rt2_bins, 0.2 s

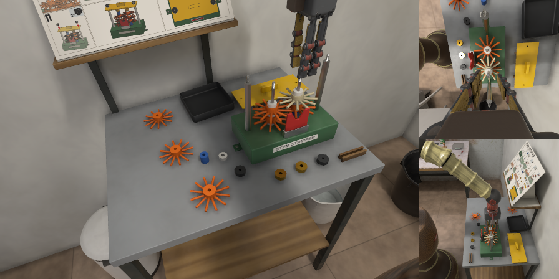R 622 -47 219, 0 1 -100, 100 7 0, 39. Base. Camera 125 263 545, 70 -9 -71, -24 -97 -11

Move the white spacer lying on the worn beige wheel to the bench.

0 128 128 104 128 128 128 149 128 128 128
